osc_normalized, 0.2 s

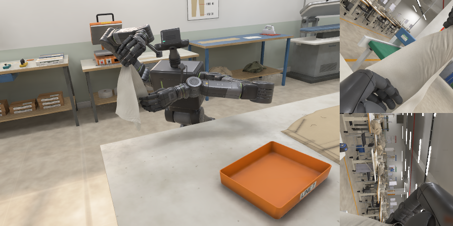R 608 39 1223, 79 -30 -54, 54 76 37, 0, tips 14 41 125, 23 48 125, 6 47 126, -13 47 122, -28 49 109. L 525 47 1054, 17 -97 -18, -98 -18 0, 26, tips 15 -27 125, 21 -68 126, 4 -68 125, -13 -70 121, -27 -71 109. Camera 1380 584 1407, -83 -41 -39, -42 91 -6

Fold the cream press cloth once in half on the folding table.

[0.000, 0.000, 0.000, 0.000, 0.000, 0.000, 1.00, 0.000, 0.000, 0.000, 0.000, 0.000, 0.000, 0.000, 0.000, 0.000, 0.000, 0.000, 0.000, 0.000, 0.000, 0.000, 0.002, -0.009, -0.003, 0.000, 0.000, 0.000, 0.66, 0.000, -0.010, 0.000, 0.000, 0.010, 0.000, 0.000, 0.010, 0.000, 0.000, 0.000, 0.000, -0.001, 0.010, 0.000]
